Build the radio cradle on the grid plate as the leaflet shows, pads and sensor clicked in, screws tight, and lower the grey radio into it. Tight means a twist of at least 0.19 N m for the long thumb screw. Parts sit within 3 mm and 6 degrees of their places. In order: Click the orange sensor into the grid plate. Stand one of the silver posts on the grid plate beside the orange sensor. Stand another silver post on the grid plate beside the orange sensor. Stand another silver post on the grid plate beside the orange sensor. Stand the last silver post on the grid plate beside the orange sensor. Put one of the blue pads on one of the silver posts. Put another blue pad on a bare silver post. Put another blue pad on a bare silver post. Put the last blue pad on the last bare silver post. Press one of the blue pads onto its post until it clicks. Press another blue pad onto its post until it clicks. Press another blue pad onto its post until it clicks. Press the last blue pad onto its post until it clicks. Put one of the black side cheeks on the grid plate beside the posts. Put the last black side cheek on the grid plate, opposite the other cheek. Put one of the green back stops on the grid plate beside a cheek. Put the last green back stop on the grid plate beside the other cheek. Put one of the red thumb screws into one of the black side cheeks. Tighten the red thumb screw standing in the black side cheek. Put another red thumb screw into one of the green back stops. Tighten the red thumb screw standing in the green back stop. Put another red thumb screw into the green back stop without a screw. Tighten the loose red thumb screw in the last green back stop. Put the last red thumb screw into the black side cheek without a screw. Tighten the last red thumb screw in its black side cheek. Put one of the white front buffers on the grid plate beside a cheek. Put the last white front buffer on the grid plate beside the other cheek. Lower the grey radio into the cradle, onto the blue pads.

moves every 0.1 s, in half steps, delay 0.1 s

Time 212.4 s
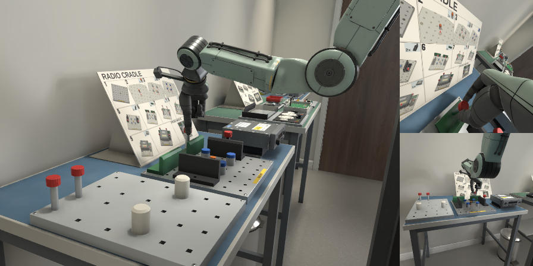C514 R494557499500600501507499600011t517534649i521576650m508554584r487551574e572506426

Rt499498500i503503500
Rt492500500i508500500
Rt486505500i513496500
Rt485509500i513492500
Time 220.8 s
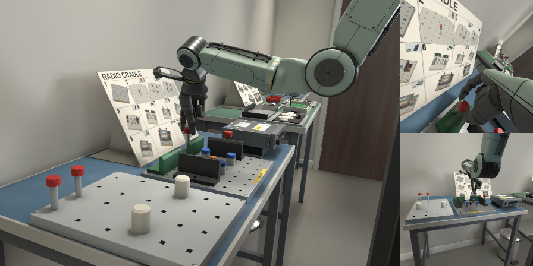C514 R494557499500600501507499600005t501539649i538572650m508554584r487551574e571506426

Rt512514498i492486495
R500500500t515509499i494489496
Ri494490496
Rt514509499
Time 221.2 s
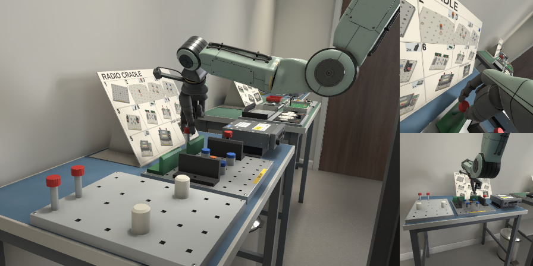C514 R494557499500600501507499600000t504543648i535568650m508554584r487551574e571506426

Rt514510498i494490496
Rt515511497i494489495
Rt516512496i494489495
Ri494488494
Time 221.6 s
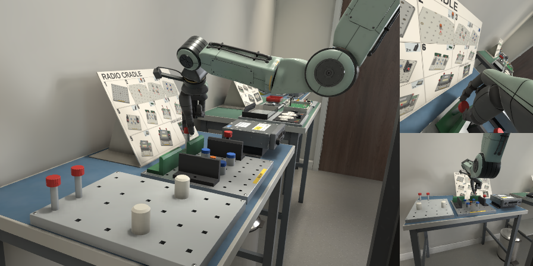C514 R494557499500600501507499600004t508539649i530571650m508554584r487551574e571506426

Rt514515495i495487495
Rt512517495i497486495
Rt504500499i497501500
Rt502498499i499503500
